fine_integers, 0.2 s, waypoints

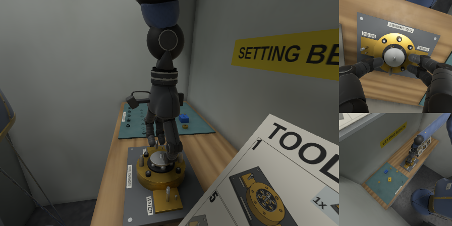R 563 -348 86, 0 0 -100, 15 99 0, 59, tips 0 -41 165, 15 41 169, -15 41 169. Camera 394 -649 328, 49 79 -37, 86 -51 5
56262,-34839,8606,2381,31309,8,5902,0,-4074,16540,1517,4083,16889,-1517,4071,16876

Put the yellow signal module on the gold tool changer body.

60133,-26806,10385,545,31404,-3,6231,0,-4257,16981,1517,4240,17170,-1517,4232,17158
